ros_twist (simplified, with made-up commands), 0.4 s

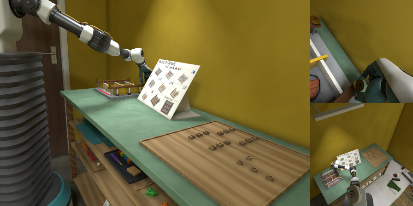R 389 -712 875, -1 0 -100, 83 -56 0, 11, tips 15 29 124, 16 66 126, 6 44 73, -10 40 66, -21 39 59. Base. Camera -1048 -720 1126, 96 -5 -27, -4 -100 5

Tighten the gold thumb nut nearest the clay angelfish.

twist: {linear: {x: 0.002, y: 0.001, z: -0.001}, angular: {x: 0.00, y: 0.00, z: -1.49}}
gripper: {position: 0.000}
thumb: {thumb_x: 0.006, thumb_y: 0.040, thumb_z: -0.019}
index: {index_x: 0.007, index_y: -0.037, index_z: -0.021}
middle: {middle_x: 0.000, middle_y: 0.000, middle_z: -0.007}
ring: {ring_x: 0.000, ring_y: 0.000, ring_z: -0.007}
little: {little_x: 0.003, little_y: 0.003, little_z: -0.006}
cmd_vel: {linear: {x: 0.000, y: 0.000}, angular: {z: 0.000}}
